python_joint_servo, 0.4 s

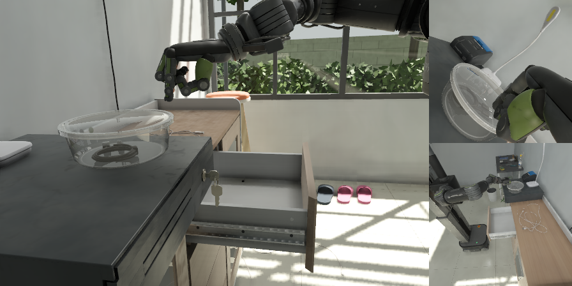R joints 104 17 76 95 37 53 -95, 576 155 331, 42 16 -89, 84 31 45, 0, tips 23 46 75, 21 53 110, 6 50 71, -12 47 64, -27 43 58. Torso joints 688. Camera 377 673 409, 23 -93 -29, -97 -22 -4
arm.servo_j([1.810, 0.301, 1.318, 1.662, 0.639, 0.931, -1.666])
arm.gripper.move(0.000)
arm.move_thumb(0.023, 0.046, 0.075)
arm.move_index(0.021, 0.053, 0.110)
arm.move_middle(0.006, 0.050, 0.071)
arm.move_ring(-0.012, 0.047, 0.064)
arm.move_little(-0.027, 0.043, 0.058)
torso.move(0.688)

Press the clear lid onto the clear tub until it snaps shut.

arm.servo_j([1.807, 0.182, 1.313, 1.374, 0.866, 0.778, -1.905])
arm.move_index(0.021, 0.052, 0.110)
arm.move_ring(-0.012, 0.046, 0.064)
arm.move_little(-0.027, 0.043, 0.059)
